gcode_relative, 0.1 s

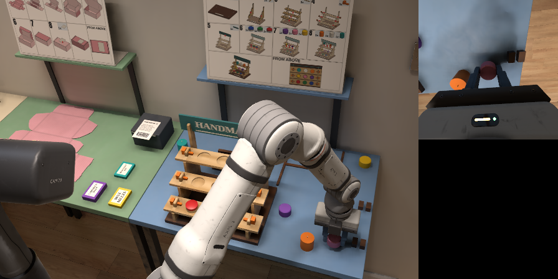R 315 -414 32, 0 0 -100, -40 -92 0, 37. Base. Camera -417 -141 1090, 75 4 -66, -4 -99 -11

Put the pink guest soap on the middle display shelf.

G91 G1 X-0.1 Y0.1 Z6.3 A0.0 B0.0 C0.0 S1.4
